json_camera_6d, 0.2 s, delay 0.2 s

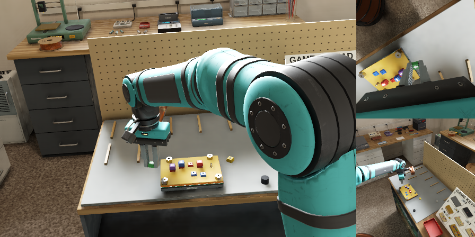R -73 121 1020, 6 87 49, -97 -7 23, 17. Base. Camera 1412, -6 -87 -49
{"arm": {"position": [-0.073, 0.121, 1.020], "rotation": [-0.236, 0.490, -0.839, -0.970, -0.065, 0.235], "gripper": 0.017}, "base": [0.000, 0.000, 0.000]}

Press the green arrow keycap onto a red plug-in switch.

{"arm": {"position": [-0.045, 0.114, 1.025], "rotation": [0.125, 0.477, -0.870, -0.990, 0.113, -0.080], "gripper": 0.011}, "base": [0.000, 0.000, 0.000]}
